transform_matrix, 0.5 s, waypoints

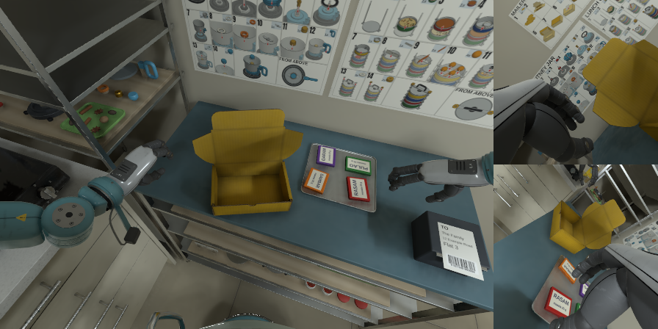R 402 -386 152, 16 4 -99, 38 92 10, 68, tips 15 5 124, 21 88 126, 4 88 125. L 462 198 182, 64 -18 -75, -65 40 -65, 24, tips 15 -27 124, 21 -67 126, 4 -66 125. Base. Head 0 52. Camera 118 -1 620, 62 0 -79, 0 -100 0
right matrix: -0.910 0.382 0.162 0.402 0.392 0.919 0.039 -0.386 -0.134 0.098 -0.986 0.152; gripper: 0.068; thumb: 0.015 0.005 0.124; index: 0.021 0.088 0.126; middle: 0.004 0.088 0.125
left matrix: -0.414 -0.650 0.637 0.462 -0.900 0.397 -0.179 0.198 -0.136 -0.647 -0.750 0.182; gripper: 0.024; thumb: 0.015 -0.027 0.124; index: 0.021 -0.067 0.126; middle: 0.004 -0.066 0.125
base: 0.000 0.000 0.000
head: 0.000 0.908

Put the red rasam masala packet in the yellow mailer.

right matrix: -0.910 0.382 0.164 0.402 0.393 0.919 0.039 -0.385 -0.136 0.099 -0.986 0.153; thumb: 0.015 0.006 0.124
left matrix: -0.414 -0.651 0.637 0.462 -0.900 0.397 -0.180 0.198 -0.136 -0.647 -0.750 0.182; middle: 0.004 -0.067 0.125
base: 0.011 -0.028 0.094
head: 0.002 0.908
